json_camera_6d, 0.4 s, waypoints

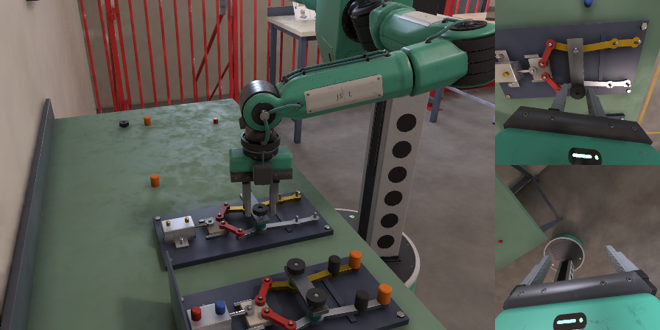R -86 -576 1632, 1 88 47, 3 -47 88, 110. L 24 83 848, 1 88 47, 100 -5 8, 37. Base. Camera 1397, 0 -88 -47
{"right": {"position": [-0.086, -0.576, 1.632], "rotation": [-0.999, -0.006, 0.032, 0.031, -0.467, 0.884], "gripper": 0.110}, "left": {"position": [0.024, 0.083, 0.848], "rotation": [-0.095, -0.466, 0.880, 0.995, -0.053, 0.079], "gripper": 0.037}, "base": [0.000, 0.000, 0.000]}

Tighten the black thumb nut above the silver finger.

{"right": {"position": [-0.086, -0.576, 1.632], "rotation": [-0.999, -0.006, 0.032, 0.031, -0.465, 0.885], "gripper": 0.110}, "left": {"position": [0.024, 0.082, 0.849], "rotation": [-0.870, -0.230, 0.435, 0.492, -0.410, 0.768], "gripper": 0.037}, "base": [0.000, 0.000, 0.000]}
